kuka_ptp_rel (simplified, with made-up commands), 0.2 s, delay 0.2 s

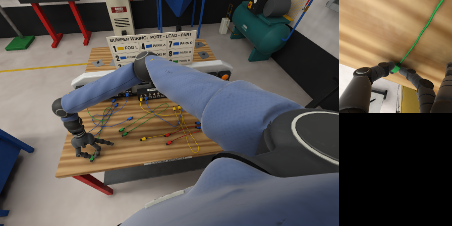R joints 74 3 -106 77 -68 1 -103, 655 190 881, -22 11 -97, -7 -99 -10, 63, tips 0 -13 174, 15 126 155, -15 19 178. Torso joints 944. Base. Head -30 53. Camera 123 -40 1752, 52 -31 -80, -51 -86 0

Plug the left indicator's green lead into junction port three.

PTP_REL {A1 1.14, A2 0.38, A3 0.83, A4 1.54, A5 -1.05, A6 0.43, A7 1.12}
GRIP(48.8)
